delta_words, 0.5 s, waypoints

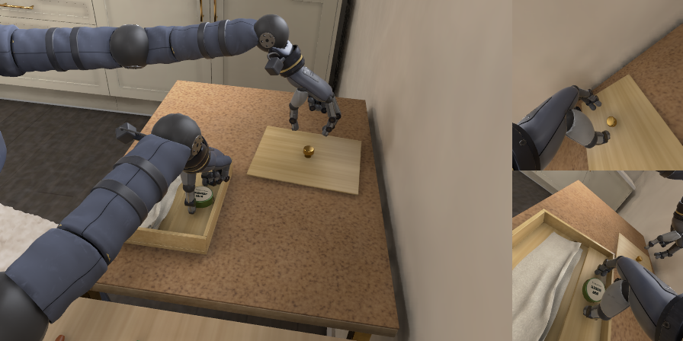R -84 524 607, 0 100 0, 31 0 95, 70, tips 15 5 125, 23 88 126, 7 93 125, -10 40 61, -22 39 56. L 143 469 784, 0 100 0, -99 0 14, 52, tips 15 -14 125, 24 -81 125, 6 -81 125, -10 -41 66, -21 -39 60. Base. Camera 557, 3 61 80, 100 -5 0

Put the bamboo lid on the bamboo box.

R left 1 up 6 close 3t500500500i500501500m500494501r500500504l501500504 L right 0t500500500i500500500m500500500r500500500l500500501 B500500500
